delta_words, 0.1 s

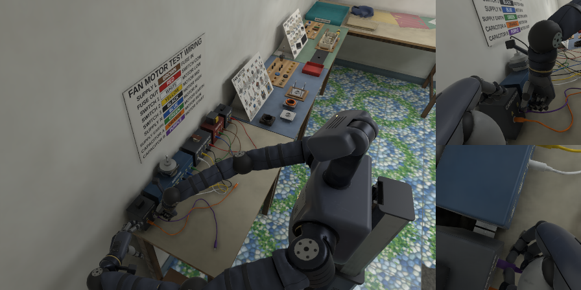R -263 1124 673, -65 71 -28, 39 63 67, 0, tips 16 36 106, 18 56 108, 7 45 63, -10 43 56, -21 42 51. L -282 1012 511, 36 80 48, 13 47 -87, 96, tips 15 12 123, 21 -106 124, 4 -106 125, -13 -107 122, -28 -104 102. Camera 1166, 1 70 71, 100 -1 0

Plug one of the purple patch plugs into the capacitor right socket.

R left 8 away 5 tipaway 0 open 1t505519488i505480485m500500500r500499500l500499501 L left 2 down 1 away 1 tipaway 0
